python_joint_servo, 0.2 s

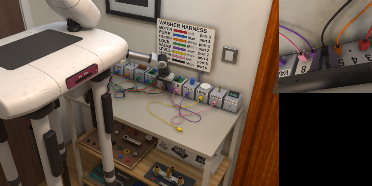R joints -44 97 104 99 103 64 120, 833 -40 48, 34 0 -94, 0 100 0, 17. Torso joints 678. Base. Camera -544 -790 965, 70 49 -52, 57 -82 -1
arm.servo_j([-0.759, 1.701, 1.813, 1.729, 1.790, 1.121, 2.088])
arm.gripper.move(0.017)
torso.move(0.678)
base.move(0.000, 0.000, 0.000)

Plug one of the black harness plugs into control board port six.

arm.servo_j([-0.750, 1.696, 1.814, 1.706, 1.795, 1.110, 2.107])
arm.gripper.move(0.000)
